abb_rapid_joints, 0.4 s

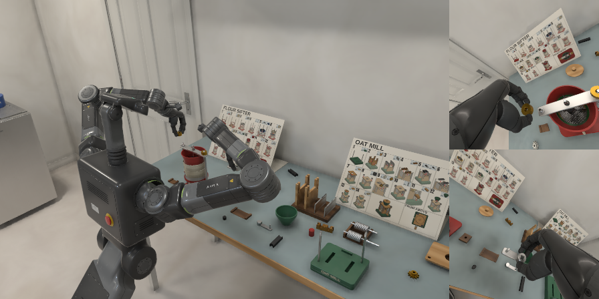R joints 131 58 -96 130 -95 87 -106, 395 -199 282, 0 -1 -100, 100 -4 0, 15, tips 15 32 124, 24 63 125, 6 62 124, -10 43 56, -22 42 51. L joints 143 50 -114 120 87 -82 81, 442 211 297, 1 0 -100, -97 -25 -1, 20, tips 14 -27 124, 23 -62 126, 6 -62 125, -10 -43 56, -22 -42 51. Torso joints 261. Base. Camera -492 -1056 991, 62 64 -46, 70 -71 -6
T_ROB_R: MoveAbsJ [130.8,57.7,-96.3,129.8,-94.7,86.7,-106.0], vmax, fine, tool0;
T_ROB_R: g_MoveTo 14.9;
T_ROB_R: Set_thumb [15.3,32.2,123.7];
T_ROB_R: Set_index [23.6,62.5,124.8];
T_ROB_R: Set_middle [6.3,61.7,124.4];
T_ROB_R: Set_ring [-9.8,43.1,55.6];
T_ROB_R: Set_little [-21.9,41.6,50.7];
T_ROB_L: MoveAbsJ [143.2,49.7,-114.2,119.6,87.0,-81.6,80.8], vmax, fine, tool0;
T_ROB_L: g_MoveTo 19.9;
T_ROB_L: Set_thumb [14.3,-27.3,124.3];
T_ROB_L: Set_index [23.4,-62.1,125.5];
T_ROB_L: Set_middle [6.2,-62.4,125.3];
T_ROB_L: Set_ring [-9.8,-43.4,55.5];
T_ROB_L: Set_little [-21.8,-41.8,51.0];
Set_torso [261.0];
Set_base [0.0,0.0,0.0];

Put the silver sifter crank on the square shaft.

T_ROB_R: MoveAbsJ [130.7,57.7,-96.3,129.8,-94.7,86.7,-106.0], vmax, fine, tool0;
T_ROB_R: g_MoveTo 0.2;
T_ROB_R: Set_thumb [15.5,42.9,120.6];
T_ROB_R: Set_index [22.6,56.4,123.3];
T_ROB_R: Set_middle [6.2,56.2,122.0];
T_ROB_R: Set_ring [-9.9,43.4,55.4];
T_ROB_R: Set_little [-21.6,41.6,50.7];
T_ROB_L: MoveAbsJ [143.9,42.0,-116.5,117.0,89.2,-89.4,99.1], vmax, fine, tool0;
T_ROB_L: g_MoveTo 5.1;
T_ROB_L: Set_thumb [17.0,-40.4,120.7];
T_ROB_L: Set_index [21.9,-53.2,122.7];
T_ROB_L: Set_middle [6.0,-58.4,123.3];
T_ROB_L: Set_ring [-9.9,-43.6,55.3];
T_ROB_L: Set_little [-21.5,-41.7,51.0];
